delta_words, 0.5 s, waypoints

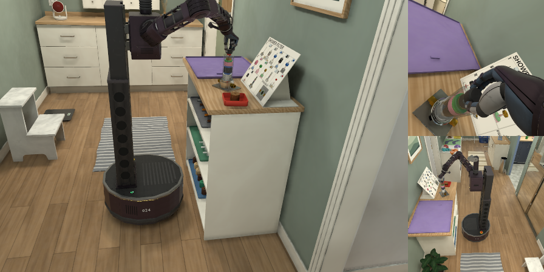R 153 393 1761, 0 100 0, 65 0 76, 24, tips 14 23 104, 21 58 106, 5 61 105, -9 36 47, -18 35 43. Base. Camera 1463, 2 46 89, 100 -5 0

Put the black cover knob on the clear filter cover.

R right 2 down 1 away 1 cw 60 close 15t499512497i498492498m500489497r500500500l501499500 B500500500
